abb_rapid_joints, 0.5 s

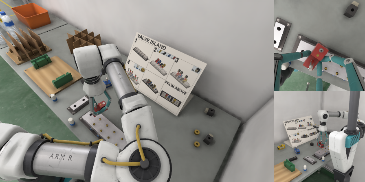R joints 98 62 -86 126 -84 94 -20, 377 -191 101, 0 2 -100, -9 -100 -2, 18, tips 0 -31 199, 1 6 197, -8 5 196. Torso joints 308. Base. Camera 173 -570 696, 51 42 -75, 65 -76 2
MoveAbsJ [97.7,61.7,-86.2,126.0,-84.4,93.9,-20.4], vmax, fine, tool0;
g_MoveTo 17.9;
Set_thumb [0.0,-31.0,198.5];
Set_index [1.1,5.6,196.7];
Set_middle [-7.9,4.9,196.1];
Set_torso [307.8];
Set_base [0.0,0.0,0.0];

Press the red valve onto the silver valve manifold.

MoveAbsJ [94.9,67.2,-86.0,130.8,-85.2,91.1,-29.8], vmax, fine, tool0;
g_MoveTo 20.6;
Set_thumb [0.0,6.8,185.6];
Set_index [-6.7,-23.9,185.7];
Set_middle [1.4,-18.5,187.2];
Set_base [0.0,0.1,0.0];
